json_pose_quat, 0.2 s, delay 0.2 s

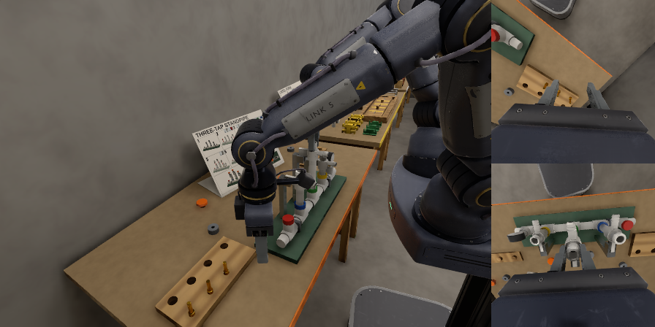R 423 -35 270, -2 0 -100, 17 99 0, 25. L 441 421 241, 0 0 -100, -36 93 0, 55. Base. Camera 281 785 628, 39 -80 -45, -91 -40 -9
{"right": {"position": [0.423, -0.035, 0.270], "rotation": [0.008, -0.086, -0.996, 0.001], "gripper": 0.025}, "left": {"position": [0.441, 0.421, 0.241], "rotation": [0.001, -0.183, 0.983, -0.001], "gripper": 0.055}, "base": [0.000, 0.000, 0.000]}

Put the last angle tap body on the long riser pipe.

{"right": {"position": [0.424, -0.036, 0.261], "gripper": 0.016}}
